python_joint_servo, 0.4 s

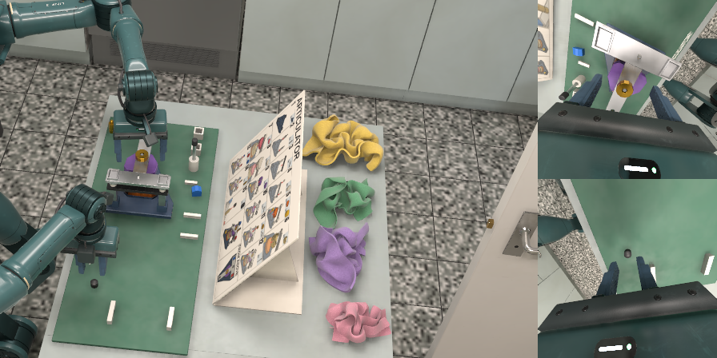R joints 82 57 -84 120 -94 92 -28, 391 -219 73, 0 0 -100, 100 1 0, 32. L joints 93 22 -85 95 -86 96 -6, 450 48 141, 0 0 -100, -98 -19 0, 84. Torso joints 382. Base. Camera 672 -1226 1543, 4 66 -75, 99 6 10
right.servo_j([1.433, 0.986, -1.465, 2.089, -1.646, 1.602, -0.484])
right.gripper.move(0.032)
left.servo_j([1.630, 0.390, -1.482, 1.658, -1.504, 1.673, -0.106])
left.gripper.move(0.084)
torso.move(0.382)
base.move(0.000, 0.000, 0.000)

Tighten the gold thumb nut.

right.servo_j([1.430, 0.986, -1.467, 2.088, -1.649, 1.599, -0.484])
left.servo_j([1.620, 0.387, -1.505, 1.657, -1.514, 1.648, -0.344])
torso.move(0.384)
